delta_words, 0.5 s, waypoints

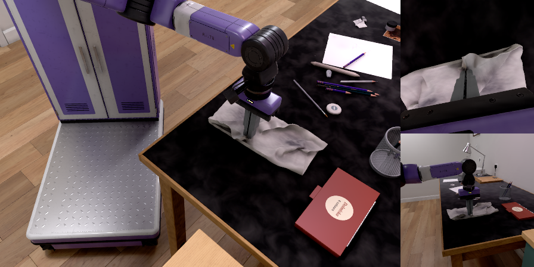R 138 671 569, 1 100 -1, -75 1 66, 2. Camera 1436, 1 77 64, 100 -1 0

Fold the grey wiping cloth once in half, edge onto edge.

R left 1 up 22 away 5 cw 12 open 1
